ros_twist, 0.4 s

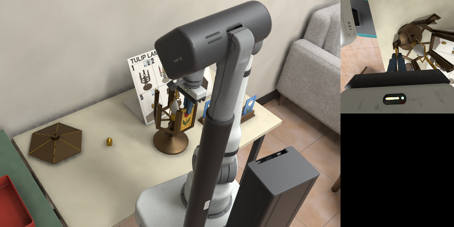R 364 -95 974, 0 0 -100, 98 18 0, 3. Base. Camera -429 477 1826, 63 -40 -67, -47 -88 8

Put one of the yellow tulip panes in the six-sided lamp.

twist: {linear: {x: -0.001, y: -0.001, z: -0.018}, angular: {x: 0.00, y: 0.00, z: 0.00}}
gripper: {position: 0.004}
cmd_vel: {linear: {x: 0.000, y: 0.000}, angular: {z: 0.000}}
